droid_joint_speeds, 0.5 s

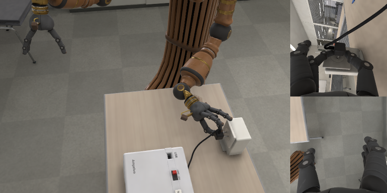R joints 34 7 89 18 -101 49, 685 -244 992, 36 18 -92, 68 -72 13, 126, tips 0 -75 145, 23 74 147, 0 74 147, -23 74 147. L joints -2 4 75 -89 -70 113, 479 488 818, 32 94 -6, 7 -8 -99, 24, tips 0 23 145, 23 -77 145, 0 -18 144, -23 -78 145. Torso joints 809. Camera 1059 573 1678, -49 -38 -78, -61 79 0

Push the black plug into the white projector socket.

[0.00, 0.00, 0.00, -0.01, 0.00, 0.00, 0.00, 0.000, 0.000, 0.000, 0.000, 0.000, 0.000, 0.000, 0.000, 0.000, 0.000, 0.000, 0.000, -0.03, 0.05, 0.02, 0.04, 0.01, 0.01, 0.93, 0.000, 0.000, 0.000, 0.000, 0.000, 0.000, 0.000, 0.000, 0.000, 0.000, 0.000, 0.000, 0.000]
